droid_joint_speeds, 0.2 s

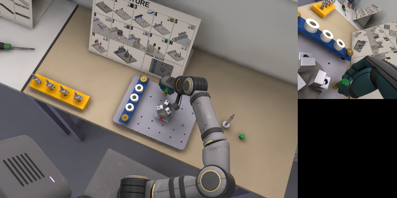R joints -112 -58 -91 108 -35 51 -43, 461 75 58, 0 -1 -100, 34 94 -1, 12, tips 10 27 105, 16 52 105, 4 52 104. Torso joints 476. Base. Camera 9 -63 1126, 34 16 -93, 44 -90 1

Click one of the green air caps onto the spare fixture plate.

[0.00, 0.00, 0.00, 0.00, 0.00, 0.00, 0.00, 1.00, 0.009, 0.024, -0.007, 0.000, 0.000, 0.000, 0.000, 0.000, 0.000, 0.000, 0.000, 0.000, 0.00]
